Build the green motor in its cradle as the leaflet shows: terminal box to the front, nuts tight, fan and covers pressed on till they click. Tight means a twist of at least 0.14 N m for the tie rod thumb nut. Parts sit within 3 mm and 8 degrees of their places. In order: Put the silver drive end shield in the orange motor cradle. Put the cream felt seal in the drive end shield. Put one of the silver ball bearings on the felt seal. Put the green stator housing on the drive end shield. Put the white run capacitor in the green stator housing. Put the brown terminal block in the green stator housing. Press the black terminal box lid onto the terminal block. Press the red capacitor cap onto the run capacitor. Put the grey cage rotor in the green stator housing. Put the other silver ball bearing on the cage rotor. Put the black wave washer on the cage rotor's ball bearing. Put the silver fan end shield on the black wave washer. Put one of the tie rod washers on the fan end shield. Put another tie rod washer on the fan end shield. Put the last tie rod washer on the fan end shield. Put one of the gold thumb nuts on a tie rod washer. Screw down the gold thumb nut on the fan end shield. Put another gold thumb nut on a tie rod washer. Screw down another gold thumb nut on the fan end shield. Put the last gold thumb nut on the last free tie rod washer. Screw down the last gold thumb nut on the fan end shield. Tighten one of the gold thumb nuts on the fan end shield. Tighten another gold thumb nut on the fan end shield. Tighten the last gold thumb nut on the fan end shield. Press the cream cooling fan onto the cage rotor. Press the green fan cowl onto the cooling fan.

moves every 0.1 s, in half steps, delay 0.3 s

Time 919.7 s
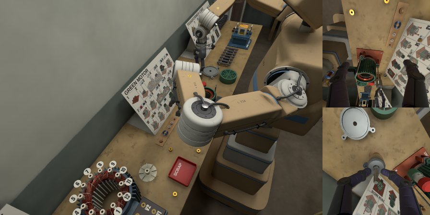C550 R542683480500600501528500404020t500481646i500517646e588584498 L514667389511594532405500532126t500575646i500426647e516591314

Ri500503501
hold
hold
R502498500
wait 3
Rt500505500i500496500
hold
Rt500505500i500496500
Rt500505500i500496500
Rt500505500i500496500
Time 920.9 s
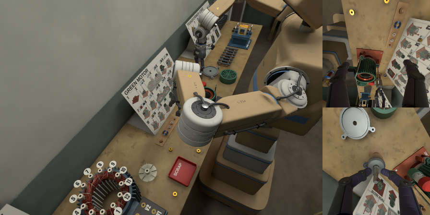C550 R542683480500600501528500404020t500482646i500518646e587585498 L514667389511594532405500532126t500575646i500426647e516591314

Rt500505500i500496500
Rt500502499i500498499
Rt500505498i500493497
Rt500506497i500490496
Rt500506497
Rt500507497i500490496
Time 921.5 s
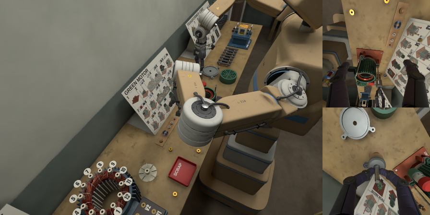C550 R542683480500600501528500404007t500489646i500513646e587585498 L514667389511594532405500532126t500575646i500426647e516591314

hold
hold
R504498502
hold
R506496504
R508496504
R508498504
R508498504
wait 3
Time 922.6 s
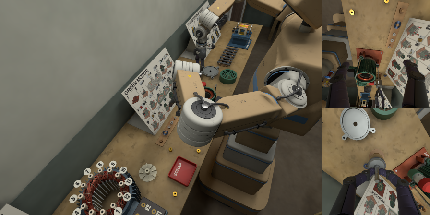C550 R542683481500600501528500404007t500489646i500513646e588584499 L514667389511594532405500532126t500575646i500426647e516591314

R504496502t500511495i500484493
R506496502t500516492i500476488
Rt500517492i500475488
R506496502
hold
R506496502
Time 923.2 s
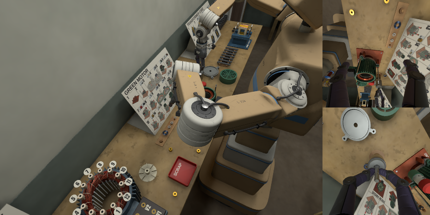C550 R543683481500600500528500404005t500490646i500512646e588584499 L514667389511594532405500532126t500575646i500426647e516591314

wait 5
Rt500521489i500470483
Rt500522488i500468482
Ri500468481
hold
hold
R504494500
R504492500
R502490500
R502486500
R502484500
